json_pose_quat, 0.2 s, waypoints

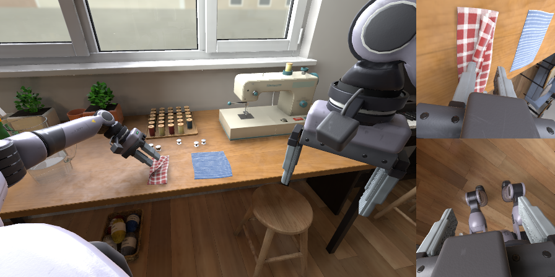R 403 27 1015, 0 0 -100, 0 -100 0, 94. L 478 534 797, 41 -52 -75, 47 -59 66, 30. Camera 132 51 1229, 70 48 -52, 57 -82 0
{"right": {"position": [0.403, 0.027, 1.015], "rotation": [0.000, 1.000, 0.000, 0.000], "gripper": 0.094}, "left": {"position": [0.478, 0.534, 0.797], "rotation": [0.334, 0.883, 0.309, 0.117], "gripper": 0.030}}

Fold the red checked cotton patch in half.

{"left": {"position": [0.475, 0.539, 0.807], "rotation": [0.326, 0.886, 0.310, 0.115]}}
